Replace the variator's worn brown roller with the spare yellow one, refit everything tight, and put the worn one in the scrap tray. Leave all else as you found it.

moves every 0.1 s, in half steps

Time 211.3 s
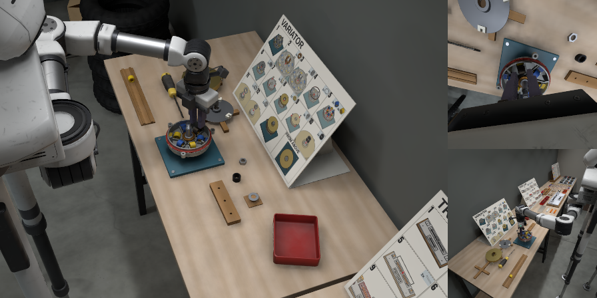C546 R488761531499600501578501437019e398693530

R499520498
R497522500
R496522501
R497520500
R499514498
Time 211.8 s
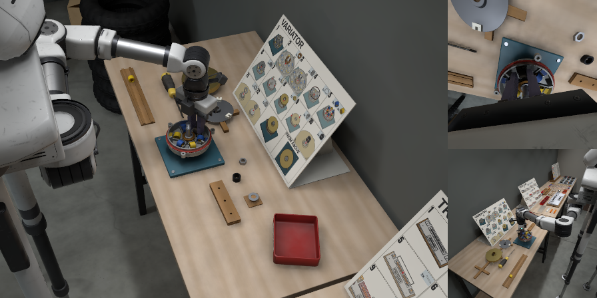C546 R488767530499600501578501437019e398695530

hold
hold
hold
R500500500500500500481
hold
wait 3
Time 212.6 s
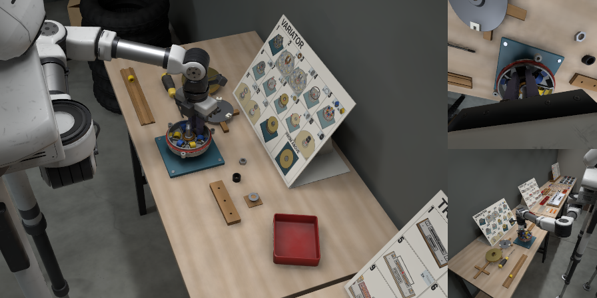C546 R488768530499600501578501437014e398696530

hold
R500492500
R500480500
R499456498
R499430496
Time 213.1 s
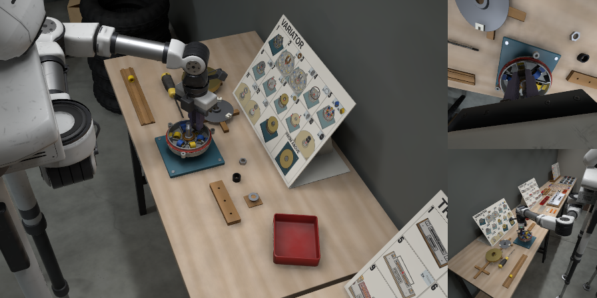C546 R487761530500600501578501437014e398693530

R499420498500498500500
R497428503500496500500
R489448515498486501500
R478470527498468501500
R467494542499446498500
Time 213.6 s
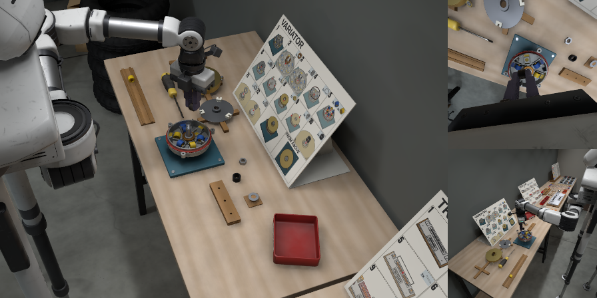C546 R485747533499600500585501447014e395685527

R453512556500426500500
R443522568500412500500
R436526576500406500500
R433528579500404500500
R434528576501402502500
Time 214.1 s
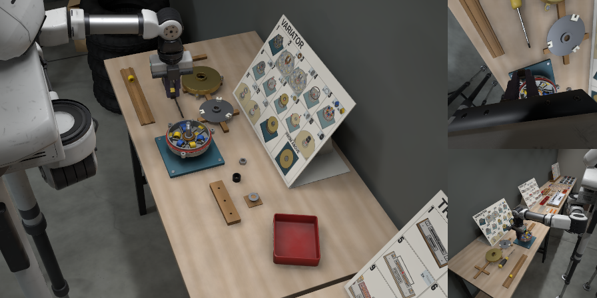C546 R468753553500600499595501531014e384686523

R434528576503400500500
R431528576503402500500
R431528576500402500500
R433526579500402500500
R436526576500404500500
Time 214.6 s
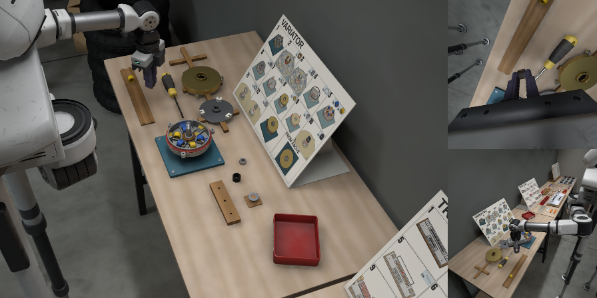C546 R450761573500600499534501594014e379687520

R438524572501408502500
R444522564501416502500
R454522553503428500500
R464528541503446500500
R475536527500466500500
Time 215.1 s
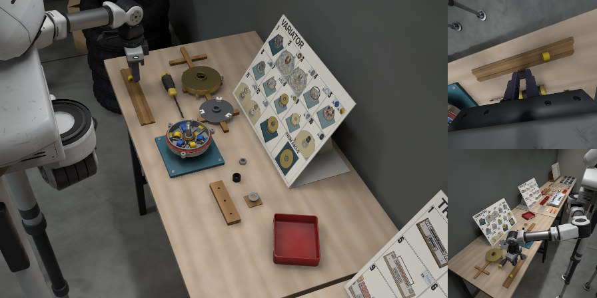C546 R438767588500600500470500595014e379690521

R486538515500482500500
R495532504500492500500
R500518500
R502506499
hold
hold
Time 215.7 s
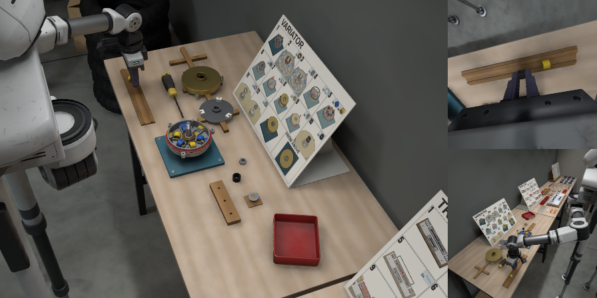C546 R437773588500600499464501593014e379694522

hold
R499508498
R499518498
R500524500
R502524499
R502518499
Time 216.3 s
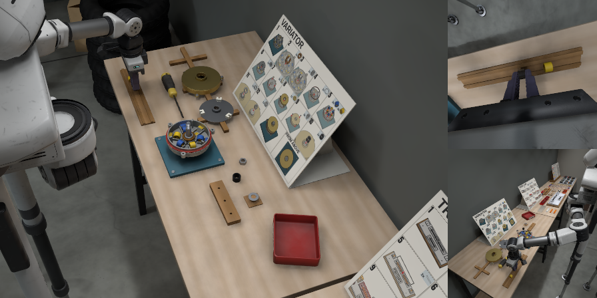C546 R436777588500600499464501593014e379696522

R502510499
R500504500
hold
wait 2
R500500500500500500515
hold
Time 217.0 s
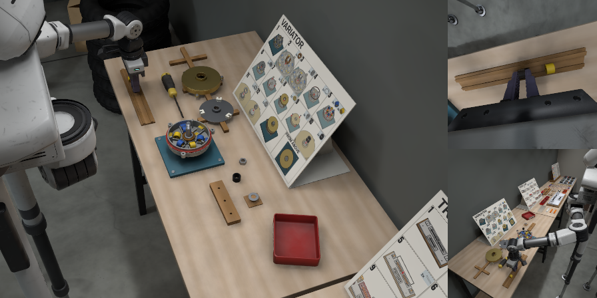C546 R437779588500600499464501593014e379697522

hold
hold
hold
hold
R500494500
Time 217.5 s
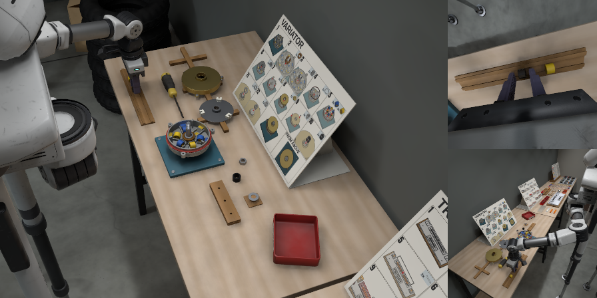C546 R437779588500600499464501593029e379697522

R499482498
R497466503
R494454511500502500500
R488456526500506500500
R483470544500508500500
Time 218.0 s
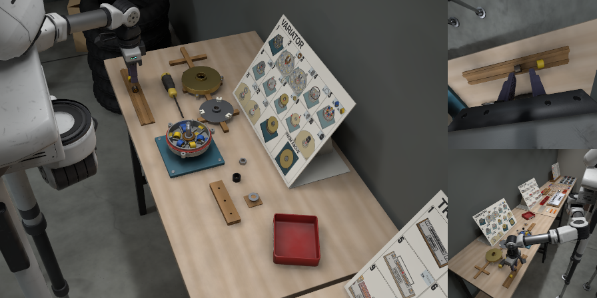C546 R435769592500600499467501594029e380693522

R479484550500510500500
R481494545500510500500
R488500532
R493508519501504502500
R497510508
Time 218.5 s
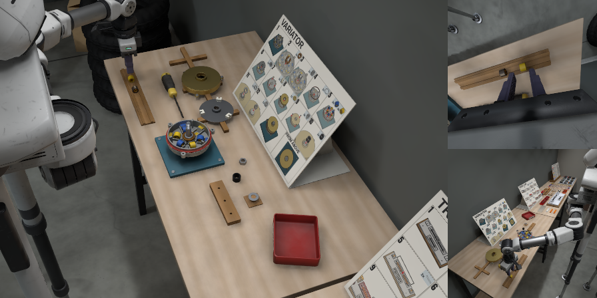C546 R431769601500600499473501596029e384695525

hold
hold
hold
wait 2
R501514502
R501528502
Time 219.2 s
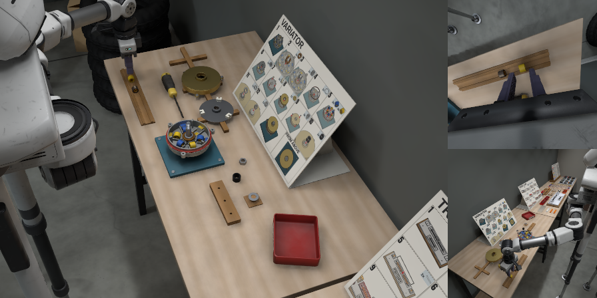C546 R431770601500600500473500596029e385696525

R503538500
R503538500
R503530500
R500518500
hold
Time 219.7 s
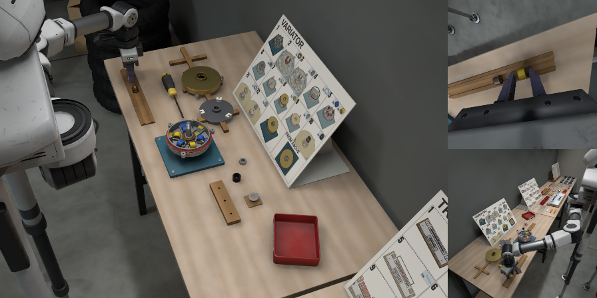C546 R431778601500600500473500596029e385700526

hold
hold
R500500500500500500471
hold
hold
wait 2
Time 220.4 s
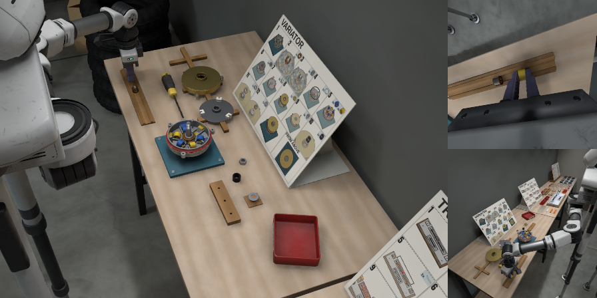C546 R431778601500600500473500596014e385700526

hold
R502492499
R503478497
R503460495
R506444492500498500500
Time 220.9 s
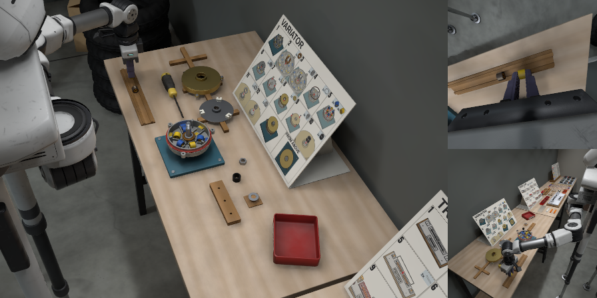C546 R432773600500600500473500596014e385698525

R516442478499494498500
R533454458499490498500
R550466438500484500500
R562470422500480500500
R567474413500478500500
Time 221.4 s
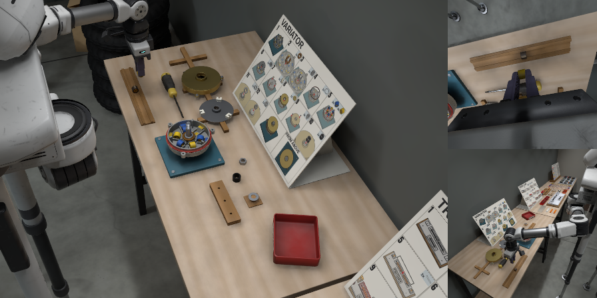C546 R443762585500600500460500592014e382688522

R566476411499478498500
R569476411499478498500e500474494
R570474410497476500500
R572474409497476500500
R572472412500478500500
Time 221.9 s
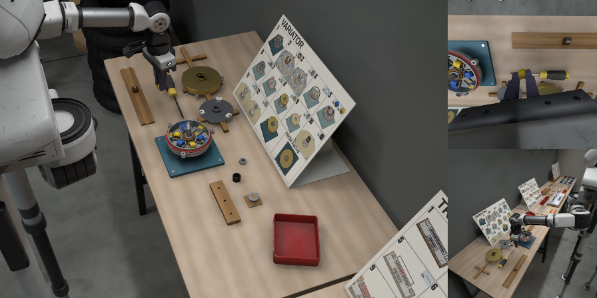C546 R460756564500600500444500583014e383679520

R572472412500478500500e522496510
R572474412499478498500e525502513
R568478414497478500500e533494514
R565478417498478501500e537504518
R558482426500482500500e537508518
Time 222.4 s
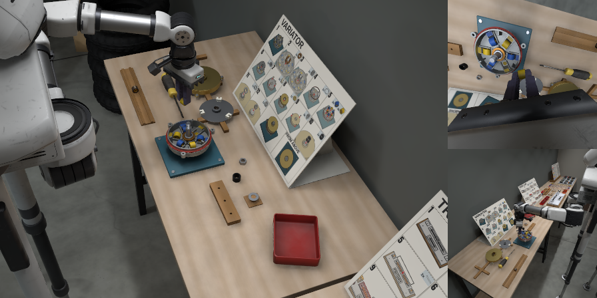C546 R480749539500600500427500568014e391677523

R548488440500486500500e533500514
R534500457499488498500
R522520473
R512538487500498500500
R507550496
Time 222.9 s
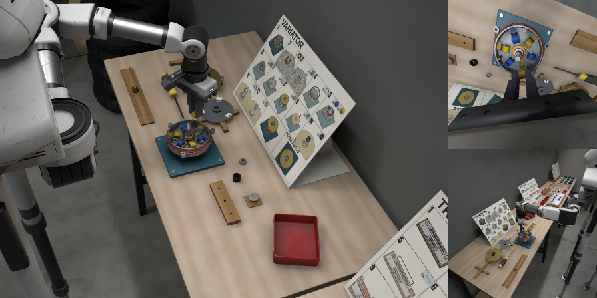C546 R487753530500600500422500563014e398679526

R503548500
R500534500
R500520500
hold
hold
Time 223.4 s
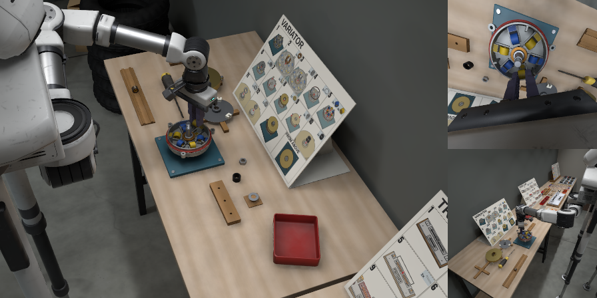C546 R487760530500600500423500563014e399682528

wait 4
R498500501
hold
hold
hold
R500508500
R501516502
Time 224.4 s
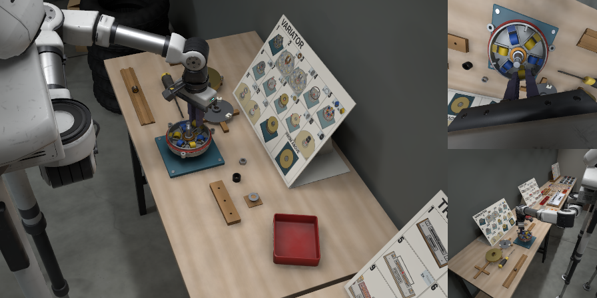C546 R487760531500600500423500563014e399683528

R503522500
R504522499
R502520499
R501514502
R503508500
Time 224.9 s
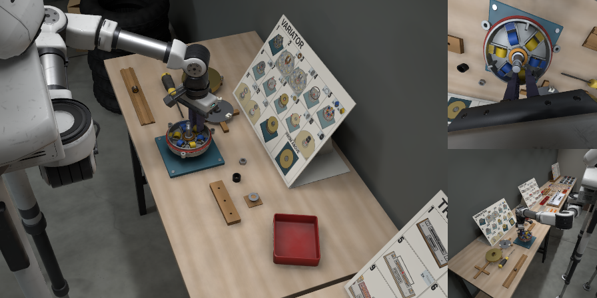C546 R488765531500600500423500563014e400685529

R502506499
R497504500
R496506501
hold
R500506500
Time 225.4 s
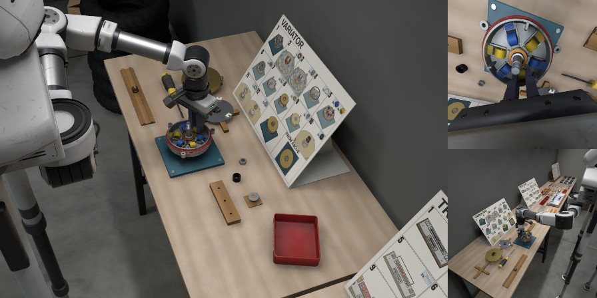C546 R487766531500600500423500563014e400686529

hold
R500502500
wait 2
R500502500
R502504499
R502504499
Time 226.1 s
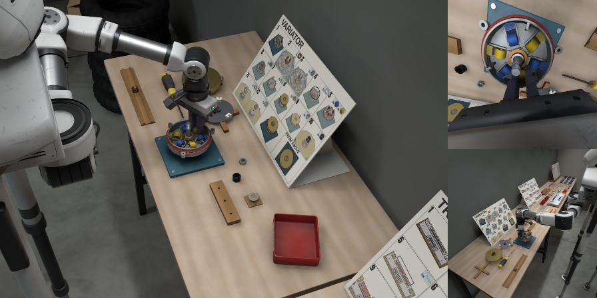C546 R487767531500600500423500563014e400686529

R500502500
hold
hold
R500500500500500500514
R500500500500500500506
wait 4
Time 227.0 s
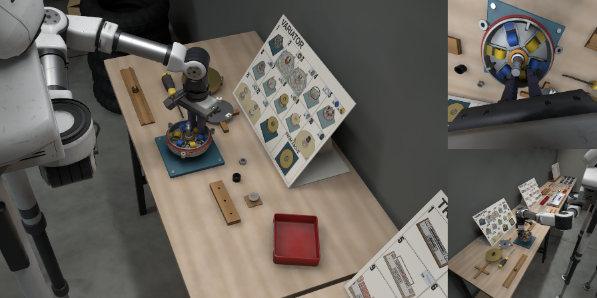C546 R487768531500600500423500563020e400686529

R500492500
R501476502
R501454502
R501432502
R502426506500502500500
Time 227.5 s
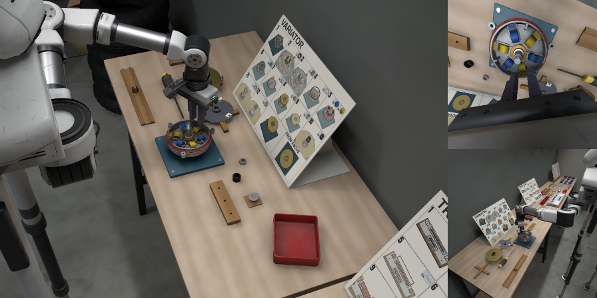C546 R488756531500600500423500563020e399682528

R501440510500510500500
R503466519500528500500
R509492532500552500500
R517514547498576501500
R522528555498594501500
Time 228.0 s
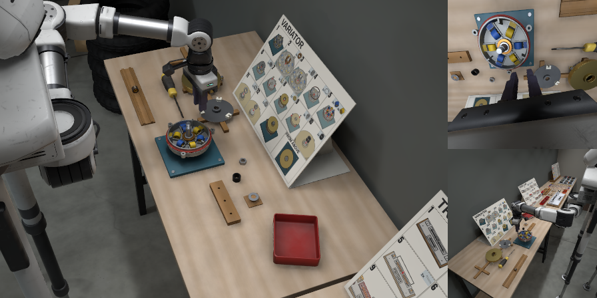C546 R490752539500600499458500591020e400682528

R524534558500604500500
R524534558502606499500
R524532558502606499500
R524532558500606500500
R524532558500604500500
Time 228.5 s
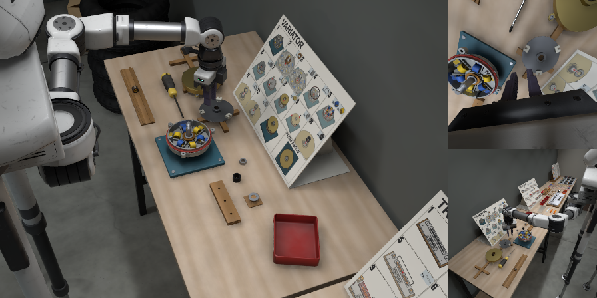C546 R496760554500600499542501591020e409693532

R524530556502600499500
R519524550502586499500
R514516541502570499500
R509514529500550500500
R504516517501528502500
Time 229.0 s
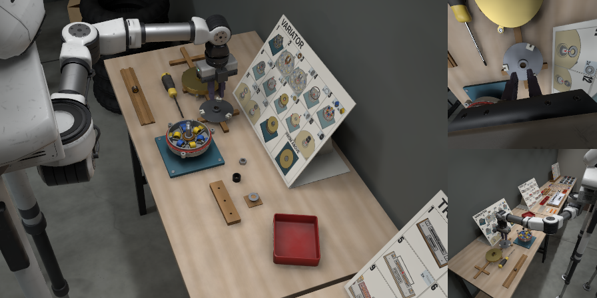C546 R501766565500600499591501541020e416699534

R502512509503512500500
R501506504502504499500
hold
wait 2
R500500500500500500524
hold
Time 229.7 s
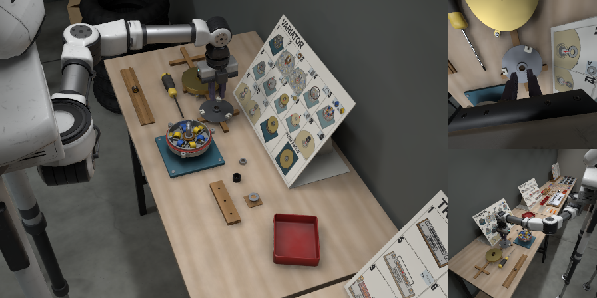C546 R501768567500600500593500536020e417700534

hold
hold
hold
hold
R499506498
R500520497
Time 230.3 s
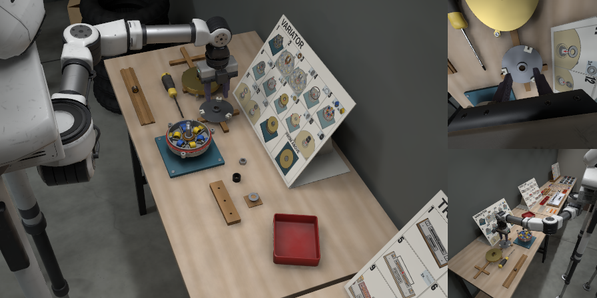C546 R501768567500600500593500536044e417700534

R500534497
R502544499
R500542500
R500530500
R500514500
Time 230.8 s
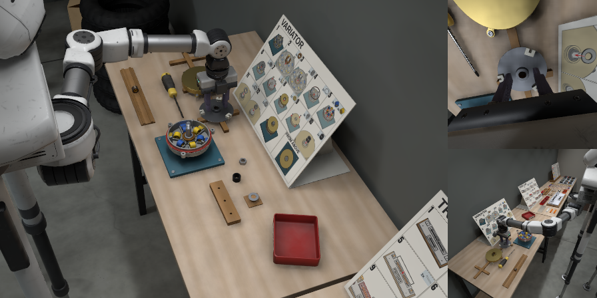C546 R501777566500600500593500536044e417705535

R499506498
hold
R500500500
hold
R500500500500500500460
R500500500500500500460
R500500500500500500460
hold
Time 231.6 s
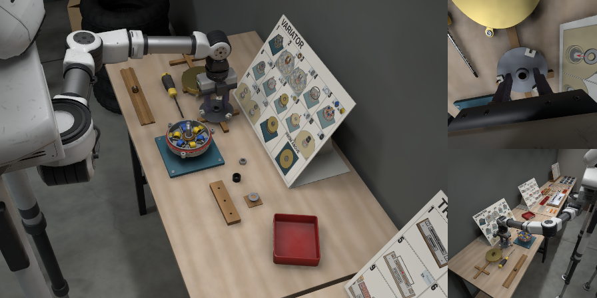C546 R501778566500600500593500536044e417705535

hold
R500500500500500500470
hold
hold
R500492500
R497478500
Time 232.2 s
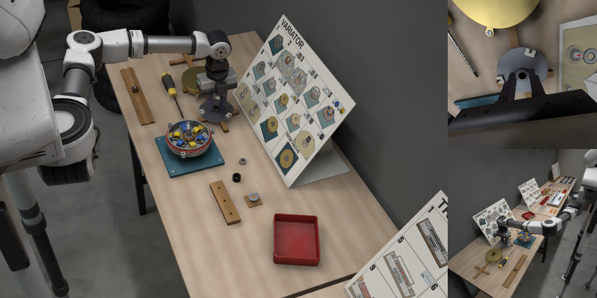C546 R501777566500600500593500536027e417705535

R497458497
R498438489
R492426472
R480428449
R469430431
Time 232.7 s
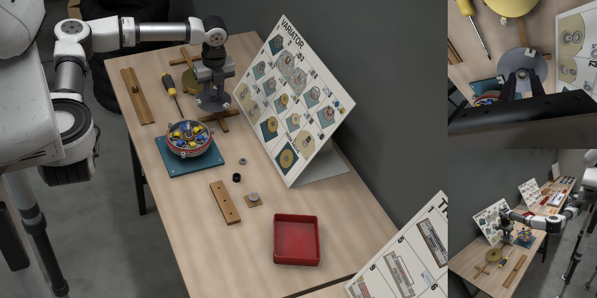C546 R498761558500600500593500536027e412697534

R465428420e449464486
R462434414
R457446408
R455464409
R458480415
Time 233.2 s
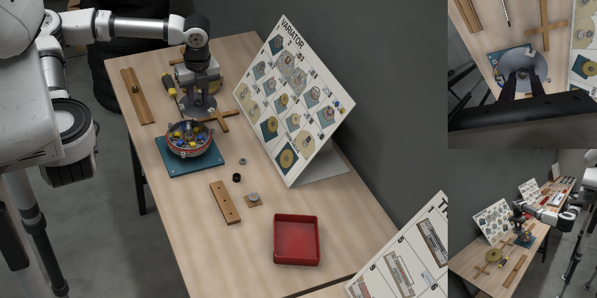C546 R487747535500600501593500536027e398688529

R467492428
R476498442
R484504461
R492510478
R498510491
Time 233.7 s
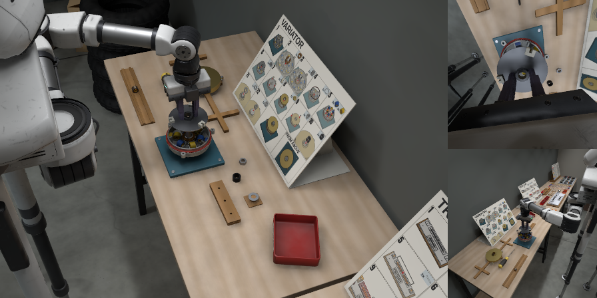C546 R482748524500600500593500536027e392686526

hold
hold
hold
R500510500
R500520500
R500528500
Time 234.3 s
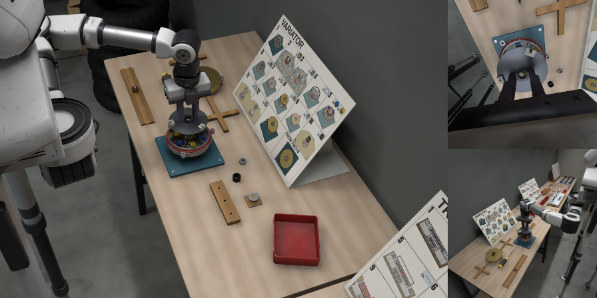C546 R482751524500600500593500536027e392688527

R500530500
R500524500
R500516500
R500508500
R500504500
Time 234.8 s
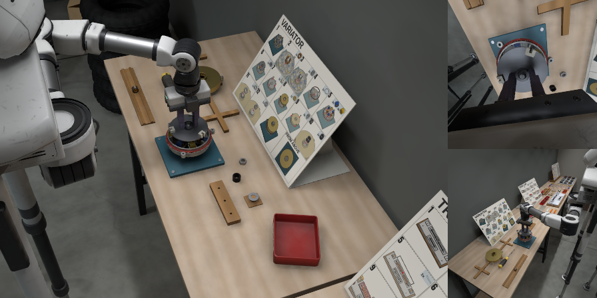C546 R482757524500600500593500536027e392691527

R499500498
R497500500
R497500500
R498500501
R500500503
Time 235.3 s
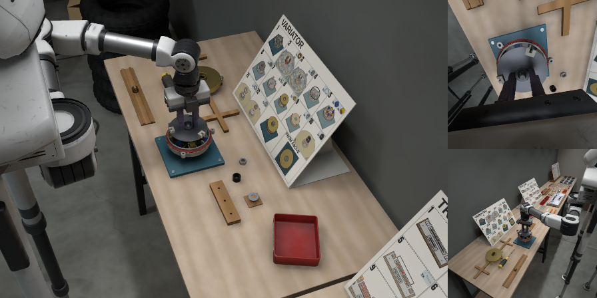C546 R482757524500600500593500536027e392691527

hold
R503498503
hold
R503500500
hold
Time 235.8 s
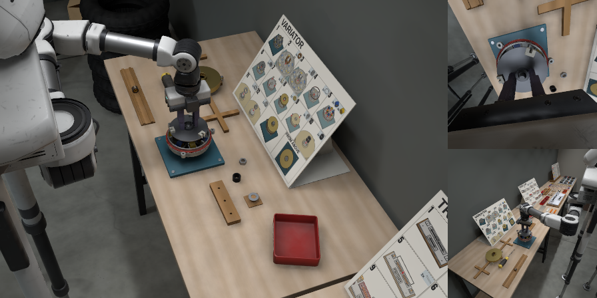C546 R482757524500600499593501536027e392691528

R500502500
R498502501
R498502501
hold
hold
R500510500
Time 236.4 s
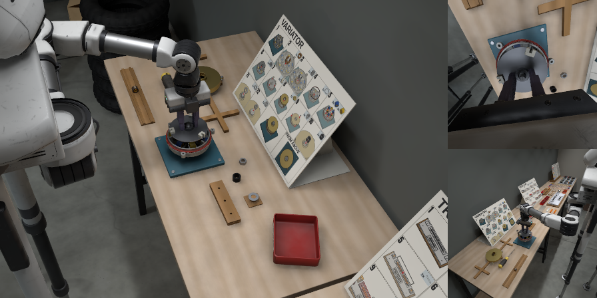C546 R482758524500600500593500536027e392691527

R500522500
R500526500
R500522500
R500514500
R501508502
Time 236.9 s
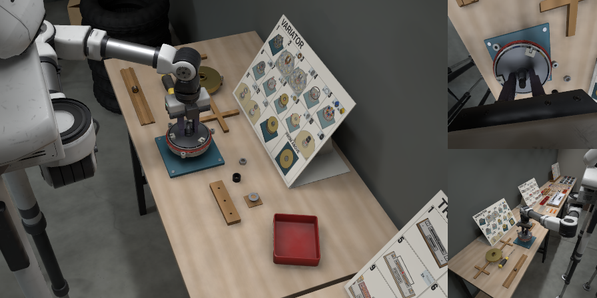C546 R482763524500600500593500536027e392694528

hold
R500502503
hold
hold
R501504502500500500527
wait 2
